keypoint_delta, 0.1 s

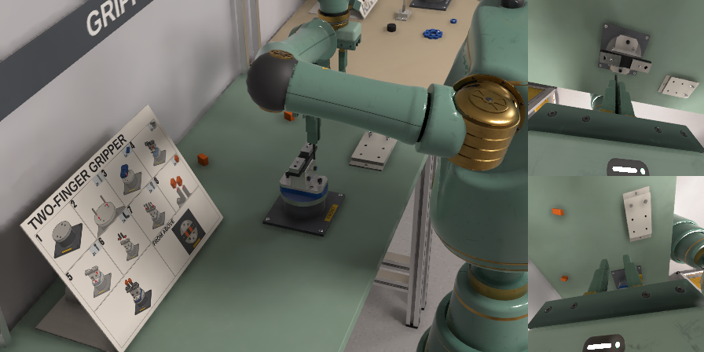R 112 851 1589, 0 100 0, 92 0 -39, 26. L 52 863 1346, -1 100 0, 39 0 92, 4. Base. Camera 1923, -3 58 81, 100 6 0

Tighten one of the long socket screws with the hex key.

R500499496500499501500499502 L501500496497500497501500505 B503488500
